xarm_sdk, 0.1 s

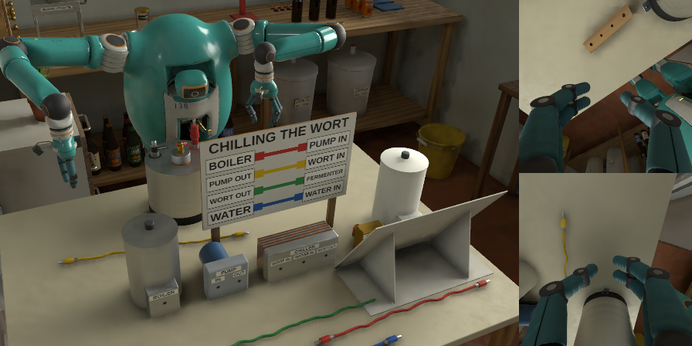R 391 -454 973, 0 0 -100, -100 -9 0, 21, tips 0 -20 146, 12 19 147, -12 18 146. L 310 192 1006, 0 1 -100, -65 -76 -1, 43, tips 0 30 145, 12 -30 147, -12 -30 146. Base. Camera 1815 -509 1877, -76 35 -55, 40 91 2
right.set_servo_cartesian([391.4, -453.5, 973.4, -180.0, 0.3, -84.7])
right.set_gripper_position(142)
right.move_thumb(0.0, -19.9, 145.5)
right.move_index(11.5, 18.5, 147.0)
right.move_middle(-11.5, 18.1, 146.2)
left.set_servo_cartesian([310.2, 191.9, 1006.3, -179.6, 0.1, -40.2])
left.set_gripper_position(290)
left.move_thumb(0.0, 30.5, 145.3)
left.move_index(11.5, -29.7, 146.6)
left.move_middle(-11.5, -29.6, 146.2)
base.move(0.0, 0.0, 0.0)

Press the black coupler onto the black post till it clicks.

right.set_servo_cartesian([391.3, -453.5, 973.5, -180.0, 0.2, -84.8])
right.set_gripper_position(143)
right.move_thumb(0.0, -20.1, 145.5)
right.move_index(11.5, 18.6, 146.9)
right.move_middle(-11.5, 18.2, 146.2)
left.set_servo_cartesian([303.0, 239.9, 980.1, -179.6, 0.3, -40.2])
left.set_gripper_position(293)
left.move_thumb(0.0, 30.8, 145.3)
left.move_index(11.5, -30.4, 146.3)
left.move_middle(-11.5, -30.6, 146.7)
base.move(-0.1, 0.1, 0.0)
